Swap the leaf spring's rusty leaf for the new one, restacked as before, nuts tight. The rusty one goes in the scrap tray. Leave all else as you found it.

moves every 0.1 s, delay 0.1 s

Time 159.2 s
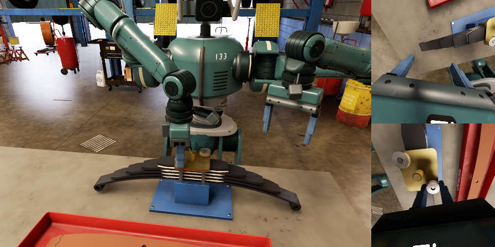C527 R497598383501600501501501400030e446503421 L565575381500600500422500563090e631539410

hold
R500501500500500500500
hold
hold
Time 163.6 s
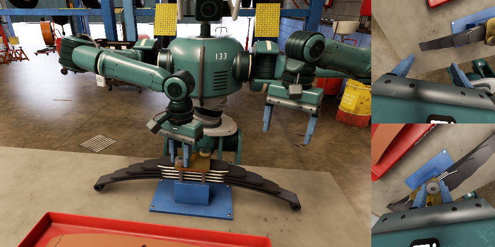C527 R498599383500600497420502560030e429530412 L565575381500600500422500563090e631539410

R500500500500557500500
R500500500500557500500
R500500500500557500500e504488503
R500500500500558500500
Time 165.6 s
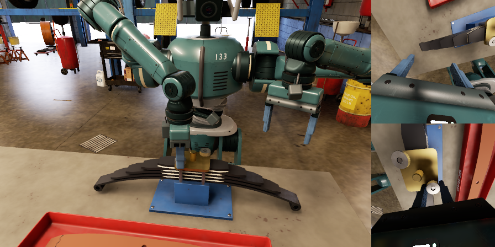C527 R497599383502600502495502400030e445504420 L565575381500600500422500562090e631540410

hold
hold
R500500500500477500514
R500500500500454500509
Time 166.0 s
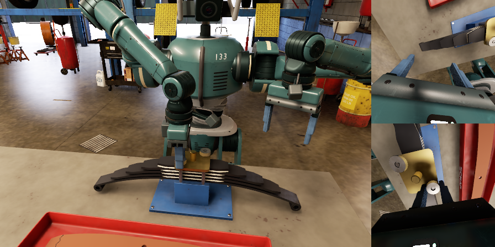C527 R497599384502600502493502400031e446503421 L565575381500600500422500563090e631540410

R499500500500444500500
R500500500500443500500
R500500500499443500500
R500500500499443500500
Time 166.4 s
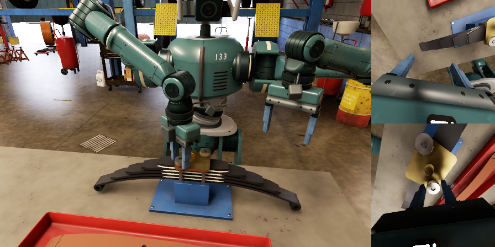C527 R497599383500600503567502426039e440509418 L565575381500600500422500563090e631540410

R500500500500443500500e492512495
R500500500500443500500
R500500500500443500500
R500501500500443500500
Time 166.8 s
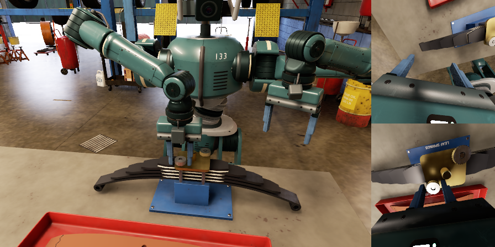C527 R497599382499600502600501501039e436515416 L565575381500600500422500563090e631539410

R500500499500444500500
R500500500500443500500e495511497
R500500500500443500500
R500500501500443500500
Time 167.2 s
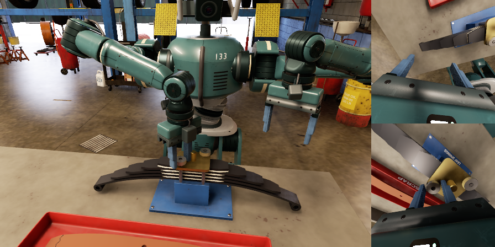C527 R497599382498600500575502567039e433521414 L565575381500600500422500563090e631539410

R500500500500443500500
R500500500500443500500e497509498
R500500499500444500500
R500500500500444500500
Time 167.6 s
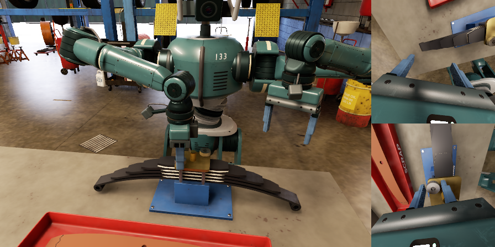C527 R498599383498600498490502599039e431525413 L565575381500600500422500563090e631540410

R500501500500444500500
R500501500500443500500e498508498
R500500500500443500500
R500500501500443500500
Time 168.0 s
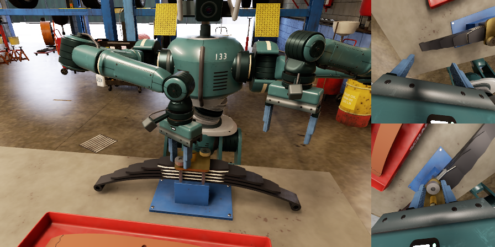C527 R498599383500600497420502560039e429530412 L564575381500600500422500563090e631539410

R500500501500443500500
R500500500500444500500e499506499
R500500500500443500500
R500500500500443500500
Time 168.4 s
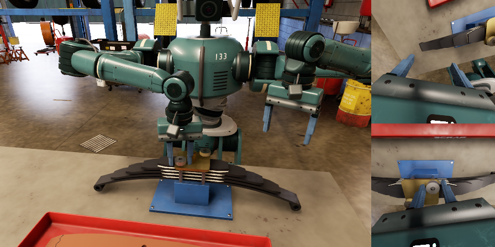C527 R498599384502600498402502481039e428533412 L565575381500600500422500563090e631539410

R500500500500443500500
R500500499500447501479e501502499
R501501500500466501500
R501500500500489500500
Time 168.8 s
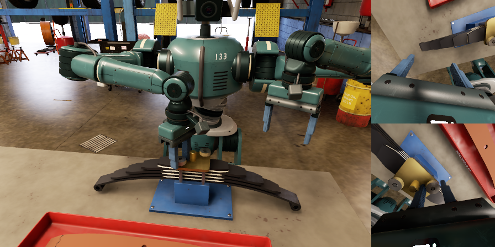C527 R497599384502600500438502422038e428536411 L565575381500600500422500562090e631540410

R500500500500519500500
R500500500500544500500
R500500500500556500500
R500500500500558500500
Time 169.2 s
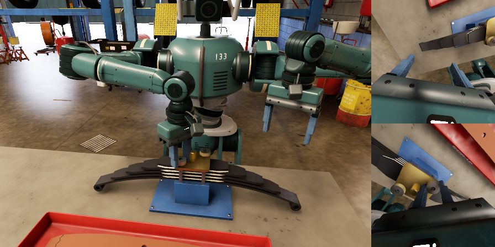C527 R497599384502600500418501443031e428535411 L565575381500600500422500562090e631539410

R500500500500557500500e501491502
R500500500500557500500
R500500500500557500500
R500500500500557500500
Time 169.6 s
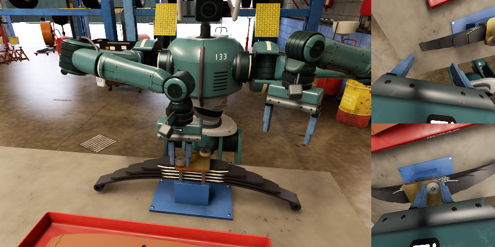C527 R498599384501600498403501523031e429532412 L565575381500600500422500562090e631540410

R500500500500557500500e502490502
R500500500500557500500
R500500500500557500500
R500500500500557500500
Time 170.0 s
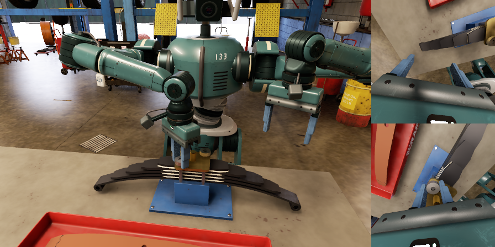C527 R498599383500600498442501582031e430528412 L565575381500600500422500563090e631540410

R500500500500558500500e505488502
R500500500500557500500
R500500500500557500500
R500500500500557500500
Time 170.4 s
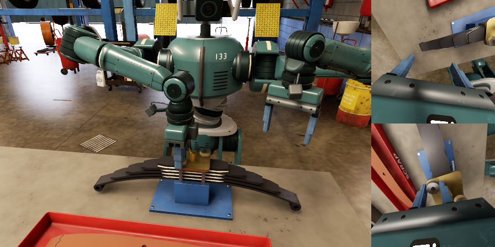C527 R498599382498600499523501597031e431524413 L565575381500600500422500563090e631539410

R500500500500558500500e506487503
R500500500500557500500
R500500500500557500500
R500500500500557500500
